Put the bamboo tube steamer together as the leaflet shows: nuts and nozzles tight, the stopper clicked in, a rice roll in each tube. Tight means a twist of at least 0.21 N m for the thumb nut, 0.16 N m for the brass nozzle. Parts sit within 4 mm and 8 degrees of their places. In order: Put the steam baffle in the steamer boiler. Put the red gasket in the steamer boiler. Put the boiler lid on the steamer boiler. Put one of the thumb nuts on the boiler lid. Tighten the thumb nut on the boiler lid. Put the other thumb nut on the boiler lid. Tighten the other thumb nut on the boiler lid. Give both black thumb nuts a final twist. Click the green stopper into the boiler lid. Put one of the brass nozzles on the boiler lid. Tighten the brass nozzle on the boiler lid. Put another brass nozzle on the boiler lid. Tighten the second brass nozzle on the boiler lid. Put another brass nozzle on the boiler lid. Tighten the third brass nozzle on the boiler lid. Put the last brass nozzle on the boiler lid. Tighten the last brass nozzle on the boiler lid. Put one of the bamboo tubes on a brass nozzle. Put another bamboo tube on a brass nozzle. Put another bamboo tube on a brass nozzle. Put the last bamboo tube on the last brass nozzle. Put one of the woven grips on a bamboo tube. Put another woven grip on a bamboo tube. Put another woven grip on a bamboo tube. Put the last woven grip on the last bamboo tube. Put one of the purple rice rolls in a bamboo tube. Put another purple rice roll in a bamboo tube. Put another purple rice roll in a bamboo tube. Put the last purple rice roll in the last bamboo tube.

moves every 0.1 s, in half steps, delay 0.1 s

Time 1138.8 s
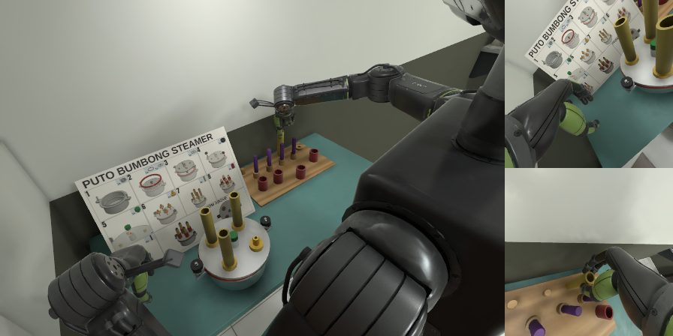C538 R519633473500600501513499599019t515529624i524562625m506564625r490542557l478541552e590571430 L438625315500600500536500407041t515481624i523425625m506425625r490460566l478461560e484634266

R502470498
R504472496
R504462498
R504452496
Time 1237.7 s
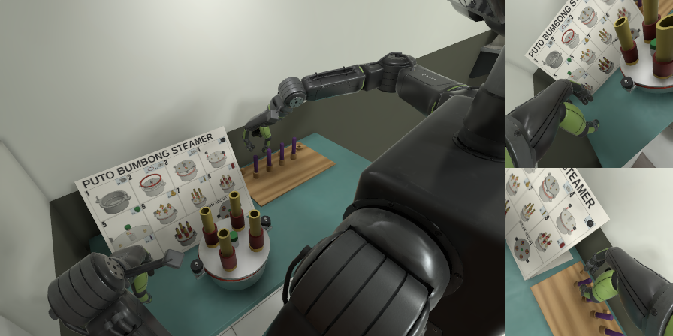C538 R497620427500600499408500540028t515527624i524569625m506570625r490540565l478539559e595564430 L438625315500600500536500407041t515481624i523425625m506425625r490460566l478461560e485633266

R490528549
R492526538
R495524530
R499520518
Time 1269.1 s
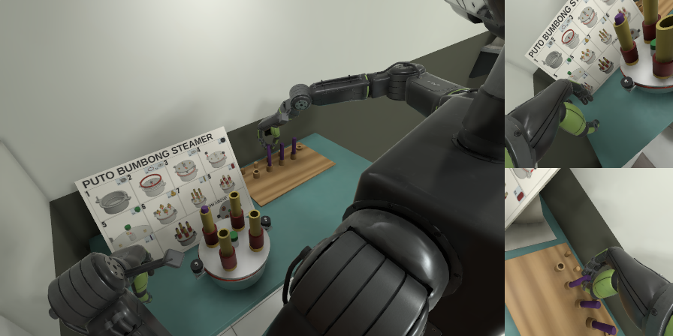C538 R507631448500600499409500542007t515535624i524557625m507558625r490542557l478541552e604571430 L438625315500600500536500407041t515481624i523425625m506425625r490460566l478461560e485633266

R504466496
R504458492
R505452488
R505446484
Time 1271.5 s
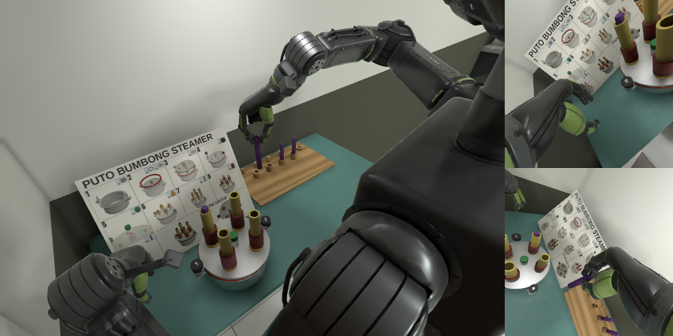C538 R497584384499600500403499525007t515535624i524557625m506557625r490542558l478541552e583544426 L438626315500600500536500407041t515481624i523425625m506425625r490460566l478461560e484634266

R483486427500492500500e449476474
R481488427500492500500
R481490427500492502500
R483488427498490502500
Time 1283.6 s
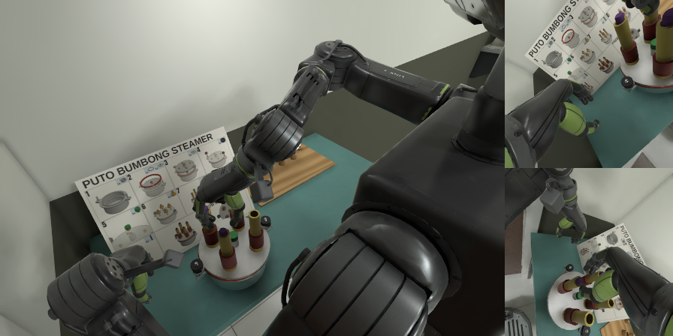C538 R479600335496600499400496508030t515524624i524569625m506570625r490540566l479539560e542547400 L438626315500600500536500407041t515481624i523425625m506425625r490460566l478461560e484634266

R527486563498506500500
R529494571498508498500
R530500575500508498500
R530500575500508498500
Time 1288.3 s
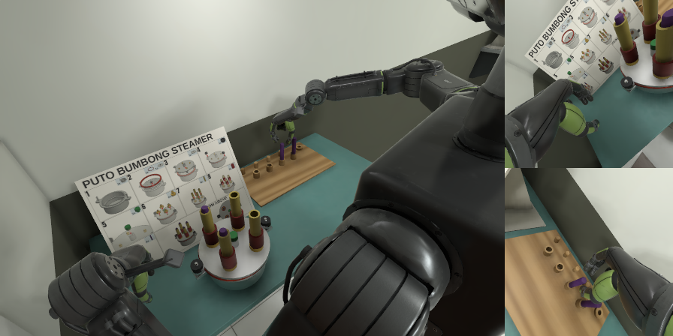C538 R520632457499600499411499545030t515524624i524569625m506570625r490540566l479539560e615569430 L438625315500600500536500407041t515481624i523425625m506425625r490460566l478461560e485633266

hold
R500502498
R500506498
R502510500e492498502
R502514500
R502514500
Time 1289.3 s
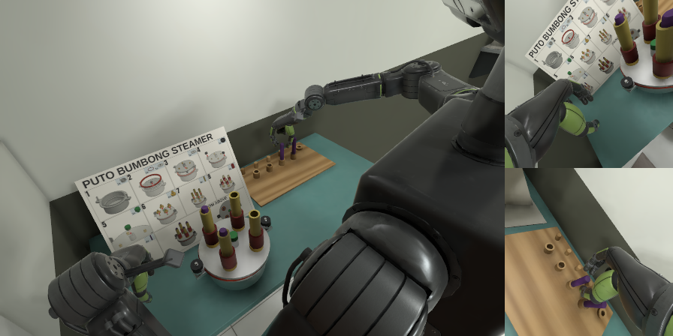C538 R520637458499600499411499545030t515524624i524569625m506570625r490540566l479539560e614570430 L438625315500600500536500407041t515481624i523425625m506425625r490460566l478461560e484634266

hold
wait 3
Rt500511500i500489500m501489500
hold
Rt500511500i499490500m500490500
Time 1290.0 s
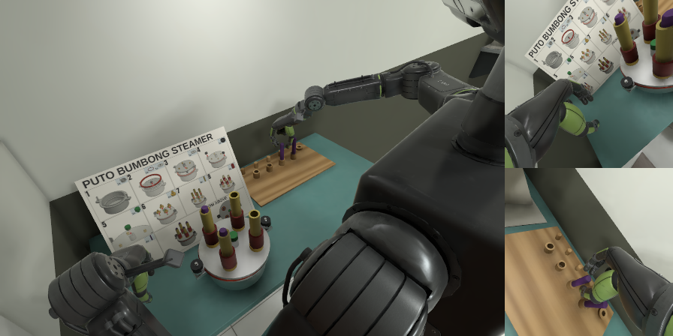C538 R520637458499600499411499545027t515526624i524567625m506568625r490540566l479539560e614570430 L438625315500600500536500407041t515481624i523425625m506425625r490460566l478461560e484634266

Rt501504499i499498499m499498499l500500499
Rt501506498i499498499m499497498r500500497l500500497
Rl501500497
Rr500500497
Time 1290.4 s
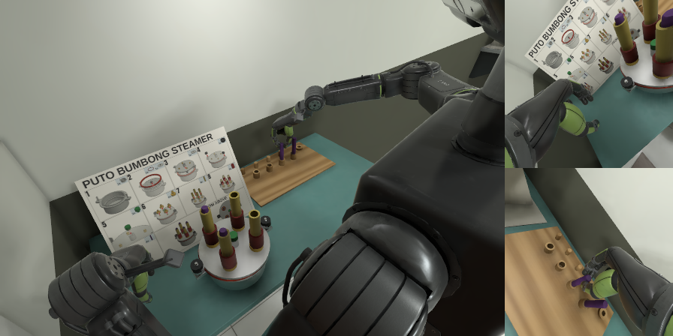C538 R520637458499600499411499545010t515534624i523559625m506560625r490540565l479539559e614570430 L438625315500600500536500407041t515481624i523425625m506425625r490460566l478461560e484634266

Rt500504499r500500497l501501498
Rl500500498
Rr500500497l500500498
Rt499503499l500500498
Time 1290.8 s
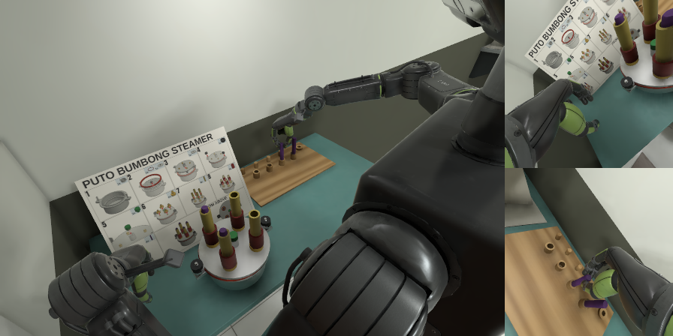C538 R520637458499600499411499545009t515535624i523559625m506560625r490540561l479540555e614570430 L438625315500600500536500407041t515481624i523425625m506425625r490460566l478461560e484634266

hold
Rr499501499l500501499
R502496498
R502490498
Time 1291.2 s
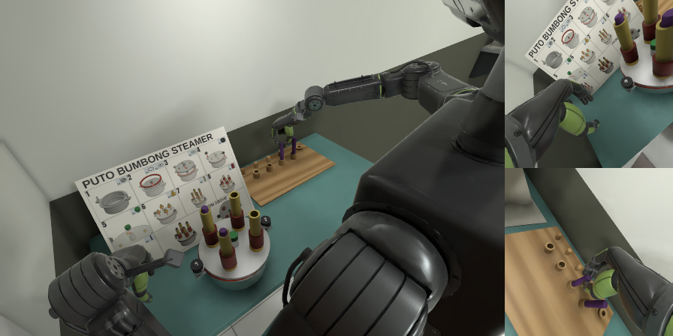C538 R520637458499600499411499545009t514535624i523558625m506560625r490540559l479540554e614570430 L438625315500600500536500407041t515481624i523425625m506425625r490460566l478461560e484634266

R500484498r500501499l500501499
R500478498
R502476498
R502472498
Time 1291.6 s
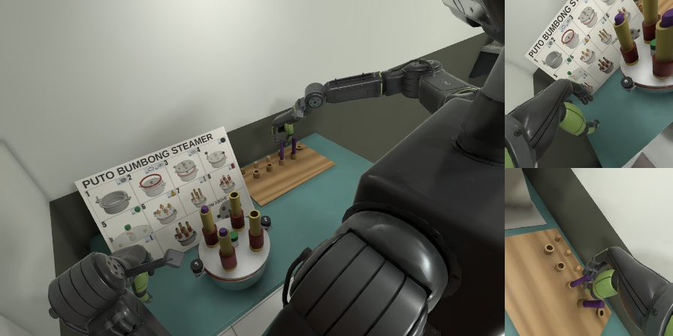C538 R520634458499600499411499545009t514535624i523558625m506559625r490541558l478541553e614569430 L438625315500600500536500407041t515481624i523425625m506425625r490460566l478461560e484634266

R500472498
R500470496
R500466494
R502460492
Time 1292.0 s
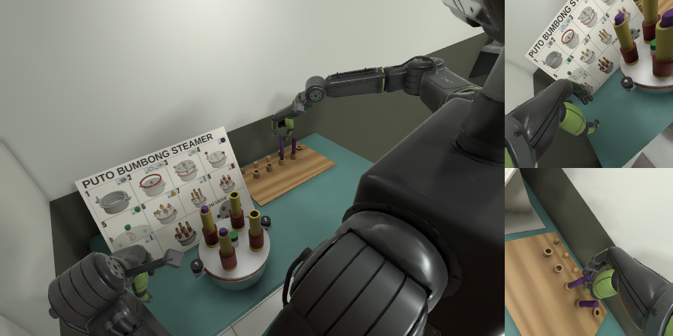C538 R520628457499600499411499545009t514535624i523558625m506559625r490541558l478541553e615568430 L438625315500600500536500407041t515481624i523425625m506425625r490460566l478461560e484634266

R504452490
R505444486
R503440480e502472500
R501442472 Le502496500
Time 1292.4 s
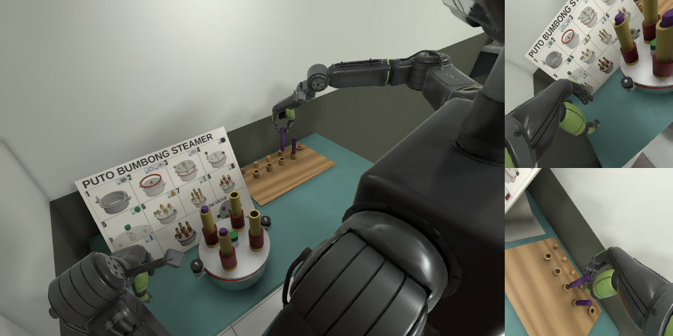C538 R520618455499600499411499545009t514535624i523558625m506559625r490541558l478541553e617564429 L438625315500600500536500407041t515481624i523425625m506425625r490460566l478461560e484634266

R494446462
R490458448500498498500
R481458439
R477468433500498498500r500501500e478476501
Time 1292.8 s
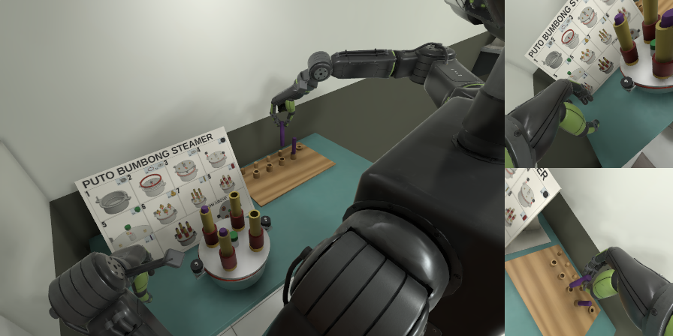C538 R518608446499600499410499544009t514535624i523558625m506559625r490541558l478541553e617560429 L438625315500600500536500407041t515481624i523425625m506425625r490460566l478461560e484634266

R477472433 Le500500500
R477472431500498500500
R475470431
R475476431498496500500
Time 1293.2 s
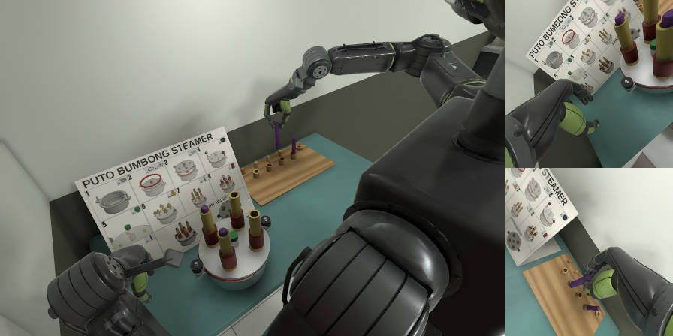C538 R513602432499600499410499543009t514535624i523558625m506559625r490542558l478541553e612554430 L438625315500600500536500407041t515481624i523425625m506425625r490460566l478461560e484633266

R475472433
R477472433
R477472433500498500500
R477472431
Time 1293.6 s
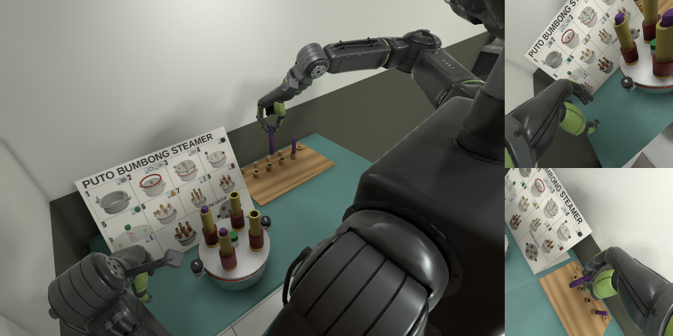C538 R507596417499600499409500542009t514535624i523558625m506559625r490542558l478541553e605551430 L438625315500600500536500407041t515481624i523425625m506425625r490460566l478461560e484634266

R475472431500498500500
R475472431t499503499
R477472431500498500500
R477472433500496500500
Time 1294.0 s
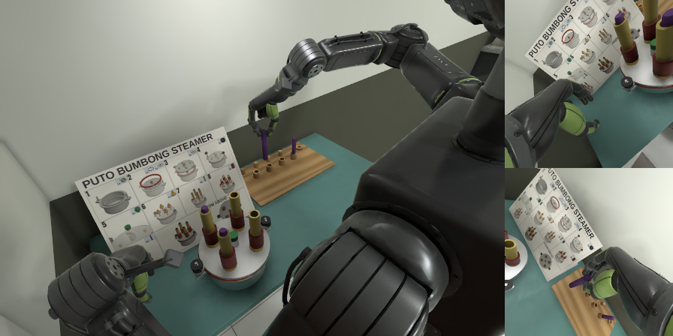C538 R501591403499600499409500541009t514535623i523558625m506559625r490542558l478541553e594547428 L438625315500600500536500407041t515481624i523425625m506425625r490460566l478461560e484634266

R477472435i500498500e447470480
R475472435500498500500
R475472433500498500500
R475476435t501504499
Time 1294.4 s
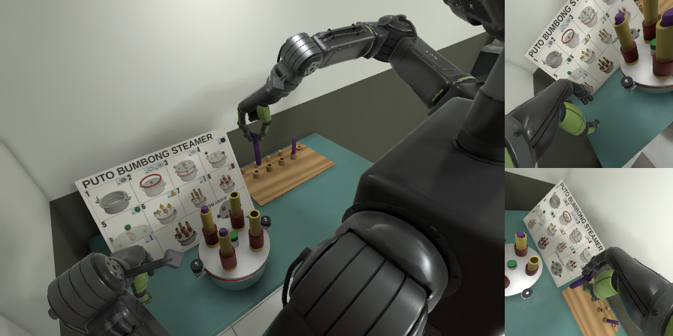C538 R496585388500600499408500539008t513535623i523557625m506559625r490542558l478541553e583541425 L438626315500600500536500407041t515481624i523425625m506425625r490460566l478461560e484634266

R473482437500498500500
R471488437
R469490441e446482466
R469492443500498502500
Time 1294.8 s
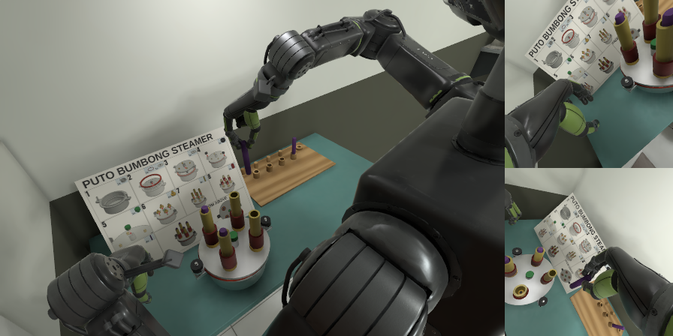C538 R489582375500600499407500538008t514535623i523557625m506559625r490542558l478541553e571537418 L438626315500600500536500407041t515481624i523425625m506425625r490460566l478461560e484634266

R472496449
R478500459500498500500
R487504473
R493508484
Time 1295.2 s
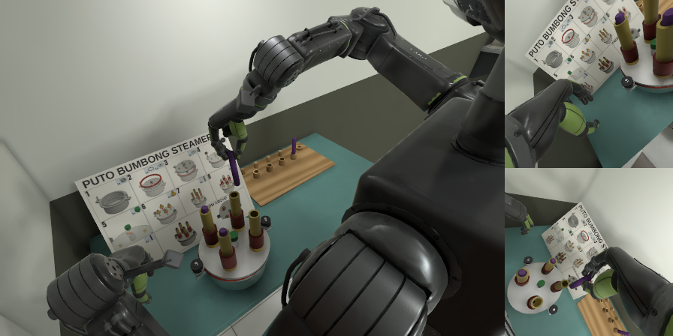C538 R482582365500600500407500537008t514535623i523557625m506559625r490542558l478541553e561534412 L438626315500600500536500407041t515481624i523425625m506425625r490460566l478461560e484634266

R498510492
R502508498
R504506500
R504506500
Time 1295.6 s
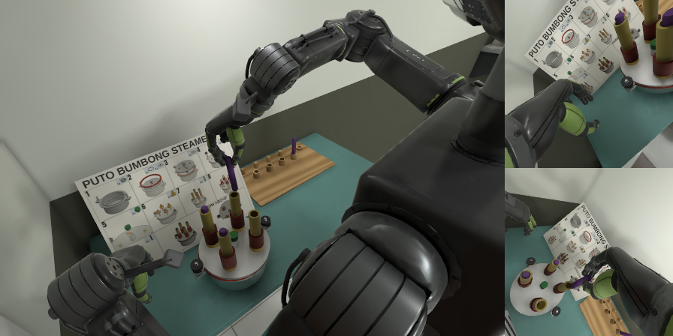C538 R481584363500600499407500537008t514535623i523557625m506559625r490542558l478541553e558535410 L438625315500600500536500407041t515481624i523425625m506425625r490460566l478461560e484634266

hold
R502500500
hold
hold
hold
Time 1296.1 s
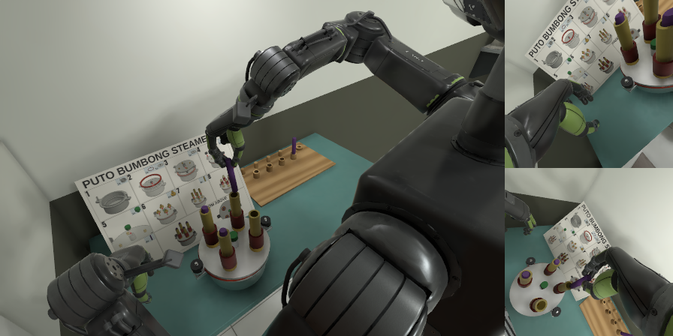C538 R481585363500600499407500537008t514535623i523557625m506559625r490542558l478541553e558536411 L438626315500600500536500407041t515481624i523425625m506425625r490460566l478461560e484634266

Ri499498499m501498500
hold
hold
hold
hold
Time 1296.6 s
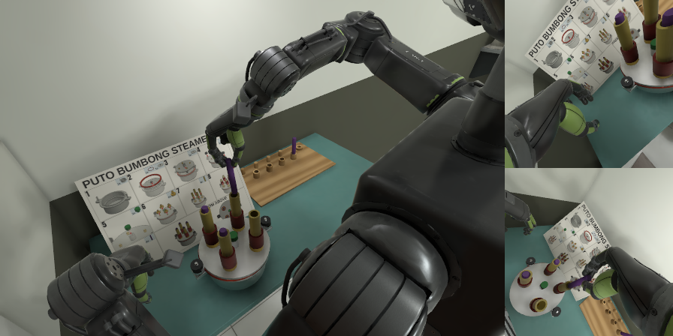C538 R481585363500600499407500537008t514535623i523557625m507560625r490542558l478541553e558536411 L438626315500600500536500407041t515481624i523425625m506425625r490460566l478461560e484634266

R506498502
hold
hold
hold
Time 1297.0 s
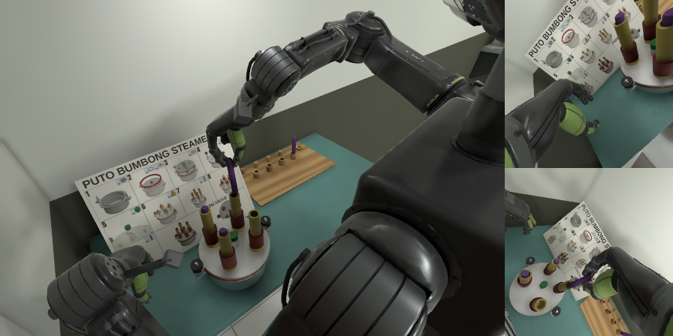C538 R482585364500600499407500537008t514535623i523557625m507559625r490542558l478541553e558536411 L438626315500600500536500407041t515481624i523425625m506425625r490460566l478461560e484634266

R502498498500500502500t502504499m499497499
R502500498
R504502500502500504500
R504502500502500504500
R504502500502500504500
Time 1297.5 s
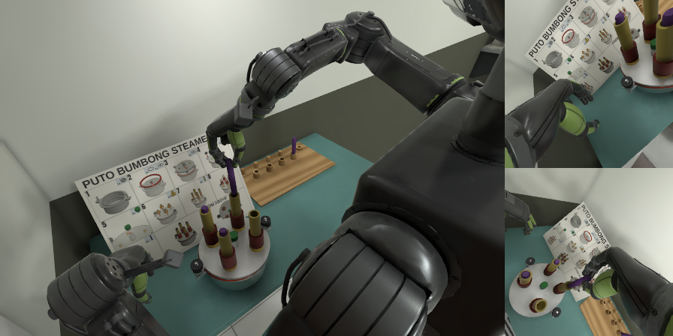C538 R482586363499600500407499536008t515535624i523557625m506559625r490542558l478541553e558536411 L438626315500600500536500407041t515481624i523425625m506425625r490460566l478461560e484634266

R504502498
hold
R504498500
hold
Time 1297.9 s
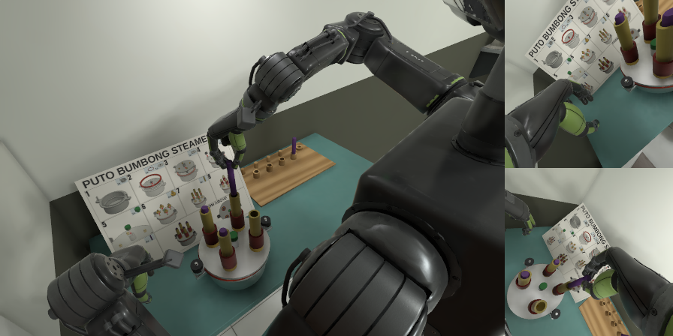C538 R482586363497600501407497536008t515535624i523557625m506559625r490542558l478541553e558536411 L438626315500600500536500407041t515481624i523425625m506425625r490460566l478461560e484634266

R504498500
hold
hold
Rt500504499
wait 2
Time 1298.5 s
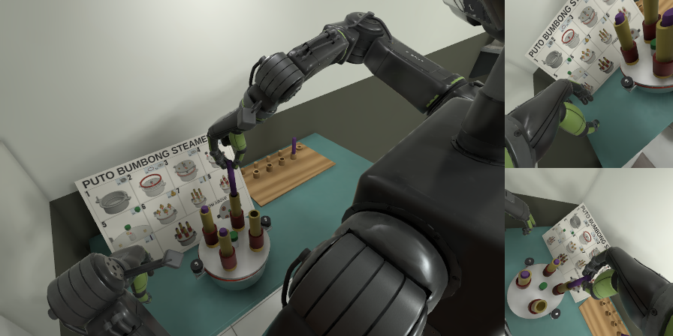C538 R482586363497600501407497536008t514535624i523557625m506559625r490542558l478541553e558536411 L438626315500600500536500407041t515481624i523425625m506425625r490460566l478461560e484634266

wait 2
R504500498
hold
R504500498
hold
